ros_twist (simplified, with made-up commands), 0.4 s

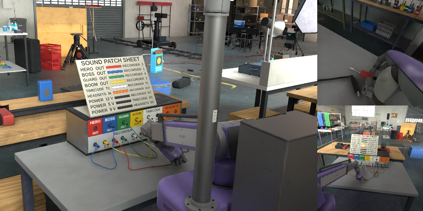R 549 -181 15, 15 -40 -91, -94 -35 0, 0, tips 18 35 104, 19 60 105, 7 33 70, -8 29 64, -18 31 57. Base. Camera -695 729 751, 81 -51 -28, -52 -85 4

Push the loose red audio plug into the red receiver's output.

twist: {linear: {x: 0.006, y: 0.028, z: 0.028}, angular: {x: 0.00, y: 0.00, z: 0.08}}
gripper: {position: 0.000}
thumb: {thumb_x: 0.000, thumb_y: 0.000, thumb_z: 0.000}
index: {index_x: 0.000, index_y: 0.000, index_z: 0.000}
middle: {middle_x: 0.000, middle_y: 0.000, middle_z: 0.003}
ring: {ring_x: 0.000, ring_y: 0.000, ring_z: 0.000}
little: {little_x: 0.000, little_y: 0.000, little_z: 0.000}
cmd_vel: {linear: {x: 0.000, y: 0.000}, angular: {z: 0.000}}
